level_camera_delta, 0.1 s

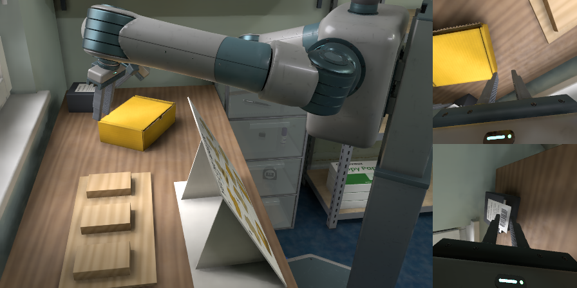R -396 628 1508, -76 65 -4, 65 76 3, 27. L -334 583 1183, -24 97 9, -36 0 -93, 36. Base. Camera 1492, 1 50 87, 100 -3 0

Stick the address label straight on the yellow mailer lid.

R497494501500500501487 L500500500 B500500500
